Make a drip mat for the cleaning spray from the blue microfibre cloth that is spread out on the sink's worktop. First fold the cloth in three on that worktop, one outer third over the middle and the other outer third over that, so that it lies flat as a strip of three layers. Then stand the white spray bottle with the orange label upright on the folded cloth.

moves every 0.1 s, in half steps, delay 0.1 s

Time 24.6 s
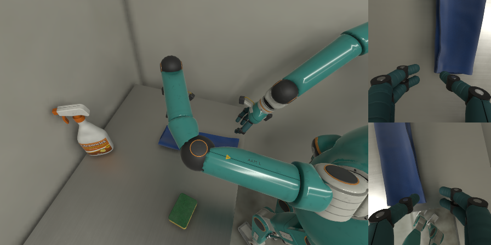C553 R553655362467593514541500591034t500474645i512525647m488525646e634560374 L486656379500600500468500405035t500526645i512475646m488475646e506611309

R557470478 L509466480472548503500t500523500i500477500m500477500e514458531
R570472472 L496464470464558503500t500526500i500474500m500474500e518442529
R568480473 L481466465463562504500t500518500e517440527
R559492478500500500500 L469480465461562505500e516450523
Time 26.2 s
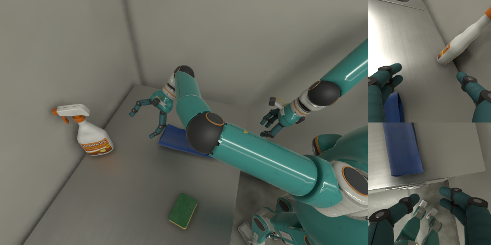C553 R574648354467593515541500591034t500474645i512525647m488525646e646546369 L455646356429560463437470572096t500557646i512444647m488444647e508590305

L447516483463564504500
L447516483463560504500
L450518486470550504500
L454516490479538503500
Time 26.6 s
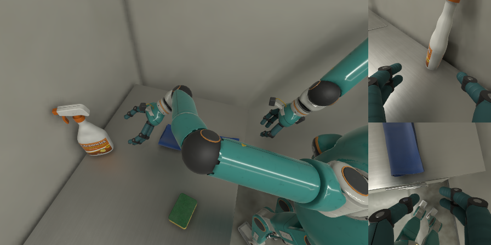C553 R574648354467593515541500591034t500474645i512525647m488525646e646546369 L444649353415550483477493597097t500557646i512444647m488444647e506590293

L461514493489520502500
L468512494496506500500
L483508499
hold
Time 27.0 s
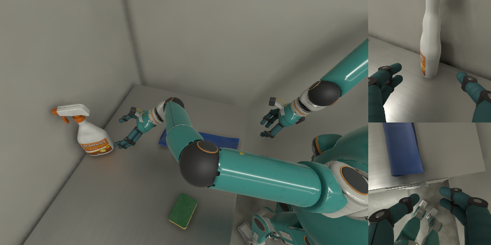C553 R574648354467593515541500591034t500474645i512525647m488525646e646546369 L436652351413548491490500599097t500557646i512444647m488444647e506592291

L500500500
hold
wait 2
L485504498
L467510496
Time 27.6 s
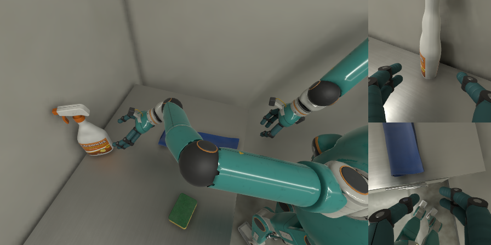C553 R574648354467593515541500591034t500474645i512525647m488525646e646546369 L436652352413548491490500599097t500557646i512444647m488444647e505592292

L452514494
L442512493
L437510492
L438508493
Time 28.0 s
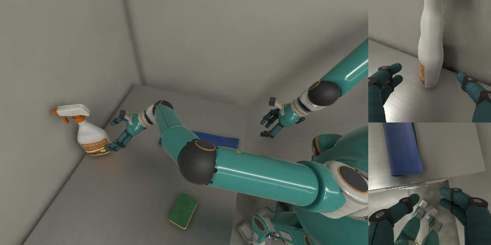C553 R574648354467593515541500591034t500474645i512525647m488525646e646546369 L425655350413548491489500599097t500557646i512444647m488444647e505596295

L448508494
L458506497
L469502495
L479500496
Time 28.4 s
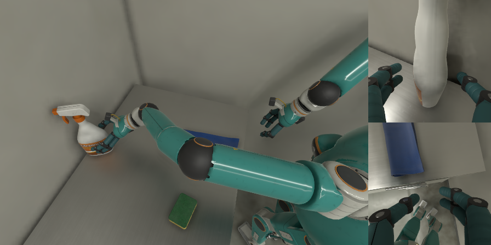C553 R574648354467593515541500591034t500474645i512525647m488525646e646546369 L414657349413548491489500599097t500557646i512444647m488444647e505599298

L490500499
hold
hold
hold
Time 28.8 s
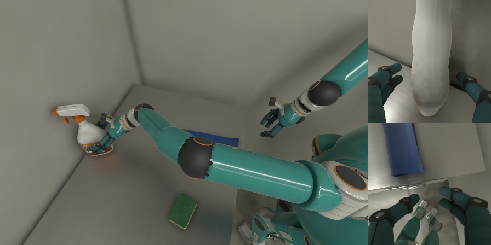C553 R574648354467593515541500591034t500474645i512525647m488525646e646546369 L412657349413548491490500599097t500557646i512444647m488444647e505600299

L499500498t500492500i500505500m500505500
hold
Lt500494500i500505500m500505500
Lt500499500i500505500m500505500
Li500505500m500505500
Li500505500m500505500
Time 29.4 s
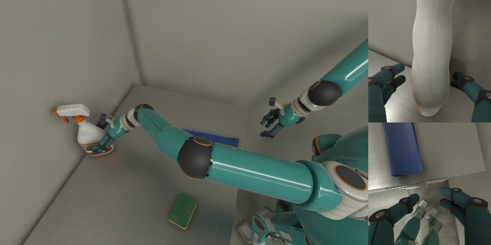C553 R574648354467593515541500591034t500474645i512525647m488525646e646546369 L412657349413548491490500599082t500551646i512452647m488452646e505600299

Lt500498500i500505500m500505500
Lt500497500i500505500m500505500
Lt500496500i500505500m500505500
Lt500496500i500505500m500505500
Lt500496500i500505500m500505500
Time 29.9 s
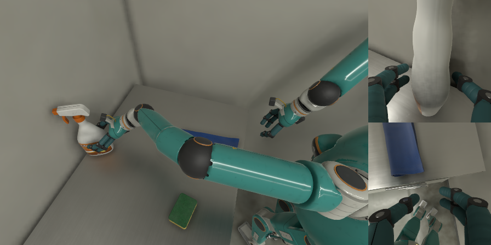C553 R574648354467593515541500591034t500474645i512525647m488525646e646546369 L412657349413548491490500599073t500547646i512457647m488458646e505600299

Li500505500m500505500
Lt500497500i500505500m500505500
Lt500495500i500505500m500505500
Li500505500m500505500
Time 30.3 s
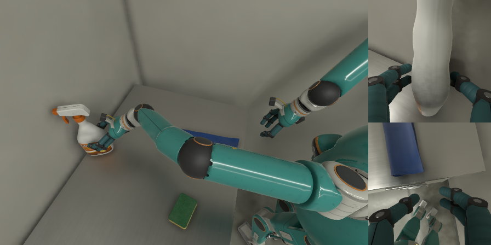C553 R574648354467593515541500591034t500474645i512525647m488525646e646546369 L412657349413548491490500599064t500543646i512463647m488463646e505600299

Lt500495500i500505500m500505500
Lt500495500i500501500m500505500
Lt500495500i500499500m500499500
Lt500495500m500499500
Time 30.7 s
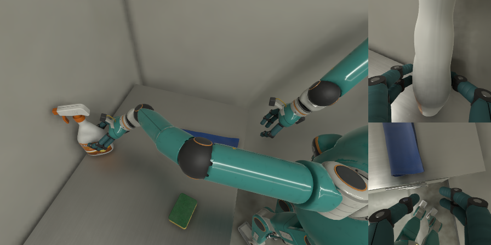C553 R574648354467593515541500591034t500474645i512525647m488525646e646546369 L412657349413548491490500599055t500538646i512465647m488466647e505600299

Lt500495500
Lt500495499i500505499m500505499
L500500500t500484496i500514497m500515497
Lt500474492i500522495m500523495
Lt500471491i500523495m500524494
Lt500470490i500524495m500525494
hold
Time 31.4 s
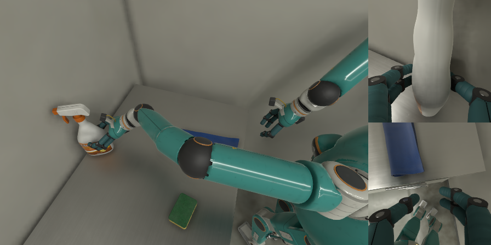C553 R574648354467593515541500591034t500474645i512525647m488525646e646546369 L412657349413548491489500599050t500534645i512467646m488468646e505600299

hold
Li500523494
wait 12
L500496500
L500490500
L500480500
L500462500
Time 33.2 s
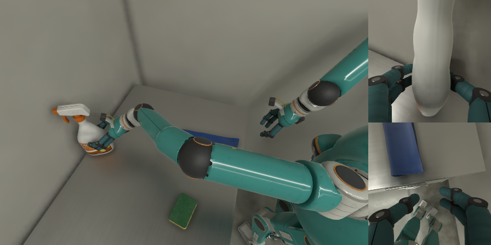C553 R574648354467593515541500591034t500474645i512525647m488525646e646546369 L412656349413549491490501599050t500534645i512467646m488468646e505599298

R502498499 L502452499
L503452498
L503464501e502482496
Le503488501
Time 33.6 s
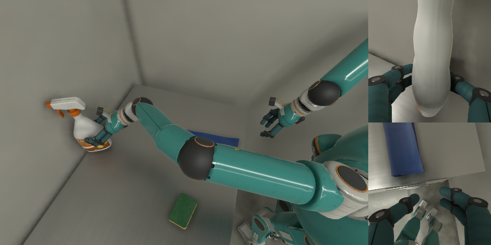C553 R574647354467593515541500591034t500474645i512525647m488525646e647546369 L412647349413548491490500599050t500534645i512467646m488468647e505595297

L503494501
hold
hold
hold
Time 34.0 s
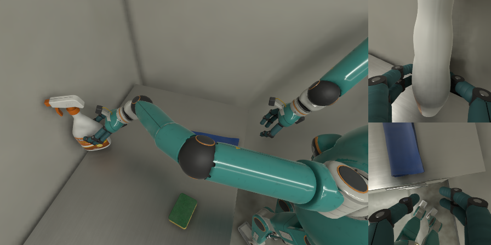C553 R574647354467593515541500591034t500474645i512525647m488525646e646546369 L412647349413548491490500599050t500534645i512467646m488468646e505595297

hold
L503494501
hold
hold
hold
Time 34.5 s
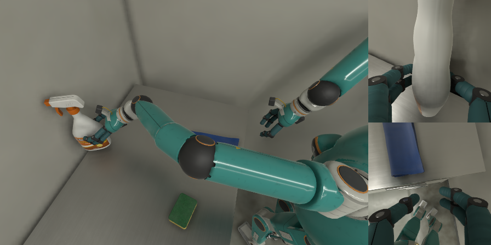C553 R574647354467593515541500591034t500474645i512525647m488525646e646546369 L412647349413548491490500599050t500534645i512467646m488468647e505595297

L527492502500496500500
L555490506500490500500
L581486510501484502500
L595486510500480500500
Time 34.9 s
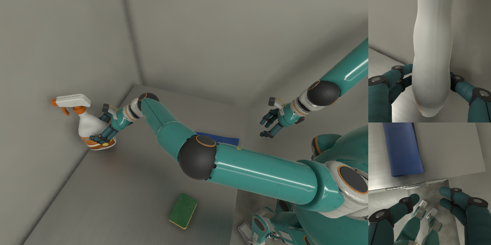C553 R574647354467593515541500591034t500474645i512525647m488525646e646546369 L422646350414548485483500599050t500534645i512467646m488468647e506593295

L601486512500480500500
L602488511500480500500e508480516
L602490511500480500500e508482525
L603490512500478500500e510486532
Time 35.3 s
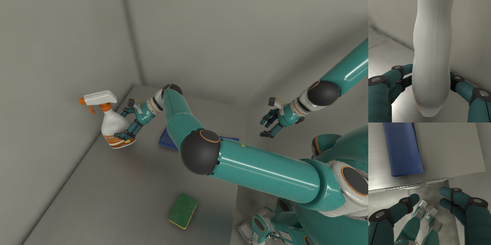C553 R574648354467593515541500591034t500474645i512525647m488525646e646546369 L443643351417549473469499595050t500534645i512467646m488468647e507589298

L605492511498478501500
L602490511498478501500
L602494511499478498500
L603496512500480500500e521480550
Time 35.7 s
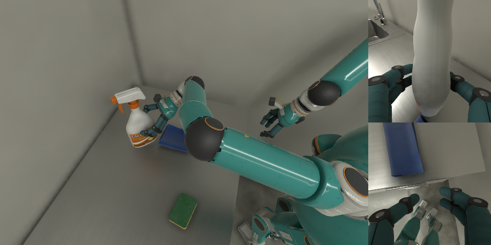C553 R574647354467593515541500591034t500474645i512525647m488525646e646546369 L464642353422549461455500589050t500534645i512467646m488467647e509588306

L603498512500480500500e532466560
L604498510498478501500e541458564
L604498510500478500500e547458567
L602502511499480498500e552462567
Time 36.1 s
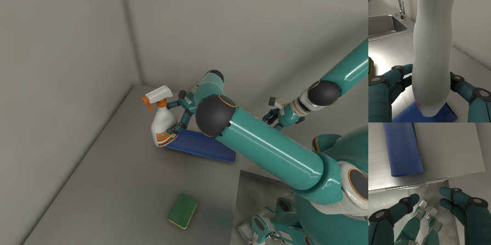C553 R574647354467593515541500591034t500474645i512525647m488525646e646546369 L486643355428549450442499582050t500534645i512467646m488467647e517580318

L602506511499480498500e554470566
L599510510498480501500e550480559
L587518508e537498550
L571522506e524506537
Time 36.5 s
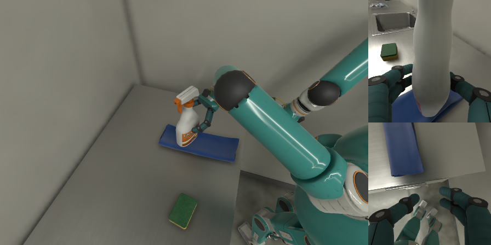C553 R574648354467593515541500591034t500474645i512525647m488525646e646546369 L507646357435548441433500574050t500534645i512467646m488467647e527576330

L549524503e515510526
L532530502e509518523
L515524502e504516514
L507520500e502514511
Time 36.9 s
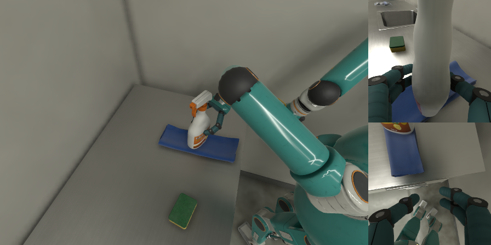C553 R574647354467593515541500591034t500474645i512525647m488525646e646546369 L514652357435548441433500574050t500534645i512467646m488467647e529579335

L502512499e500506504
L502508499e502502503
hold
L500502500
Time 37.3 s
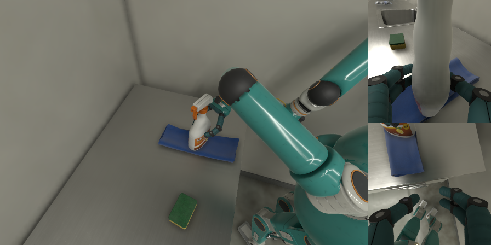C553 R574647354467593515541500591034t500474645i512525647m488525646e647546369 L514654357435548441433500574050t500534645i512467646m488468647e529580336

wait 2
Lt500478494i500518496m500519495
Lt500492499i500506499m500507499
Lt500501500i500499500m500499500
L500498500t500502500i500498500m500498500
Lt500503500i500497500m500497500
Lt500503500i500496500m500496500
Lt500512500i500488500m500487500
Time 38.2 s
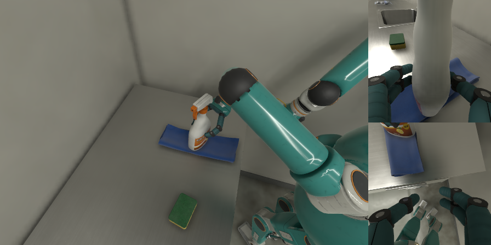C553 R574648354467593515541500591034t500474645i512525647m488525646e646546369 L514654357435548441433500574056t500537645i512464647m488465647e529580336

Lt500519500i500481500m500480500
Lt500518500i500483500m500482500
Lt500511500
hold
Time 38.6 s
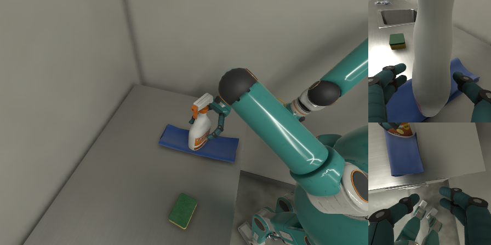C553 R574647354467593515541500591034t500474645i512525647m488525646e646546369 L514654357435548441433500574092t500555646i512446647m488446647e529580336

hold
Li500499500
hold
L511498510
L525494522e527490521
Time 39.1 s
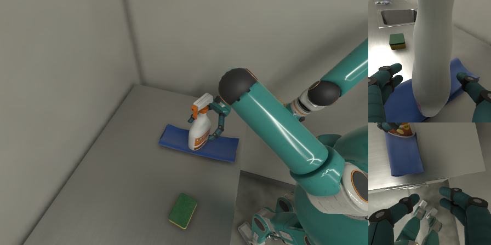C553 R574647354467593515541500591034t500474645i512525647m488525646e647546369 L514654357435548441432500574096t500557646i512444647m488444647e530580337

L543484540e548484537
L557474552e557484540
L562464556e570478542
L557458552502500499500e565478533
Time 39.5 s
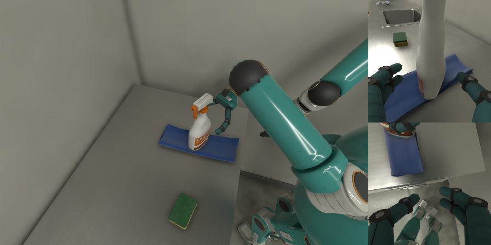C553 R574647354467593515541500591034t500474645i512525647m488525646e646546369 L524650366435548441433500574096t500557646i512444647m488444647e542576345

L546462542e547486523
L534468529e537486515
L515484514e525492511
L504490507
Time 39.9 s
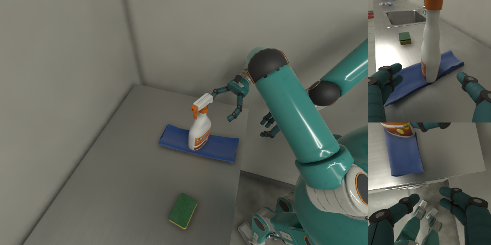C553 R574648354467593515541500591034t500474645i512525647m488525646e647546369 L533643374435548441433500574096t500557646i512444647m488444647e550573348

hold
hold
hold
hold
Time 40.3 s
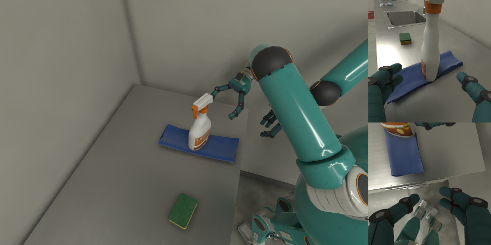C553 R574648354467593515541500591034t500474645i512525647m488525646e646546369 L533642375435549441433500574096t500557646i512444647m488444647e551573349

hold
hold
hold
hold
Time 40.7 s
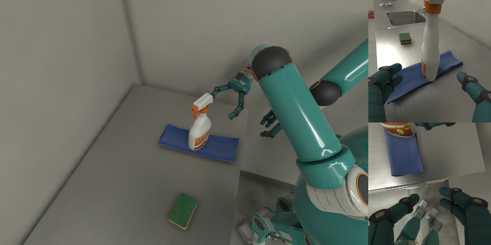C553 R574647354467593515541500591034t500474645i512525647m488525646e646546369 L533642375435549441433500574096t500557646i512444647m488444647e551573349

hold
hold
hold
hold
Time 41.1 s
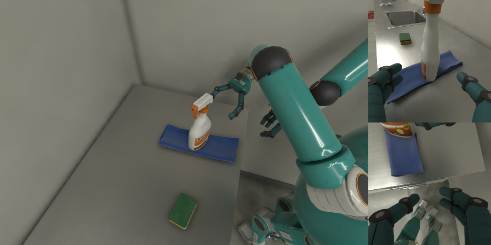C553 R574647354467593515541500591034t500474645i512525647m488525646e646546369 L533642375435549441433500574096t500557646i512444647m488444647e551573349

done
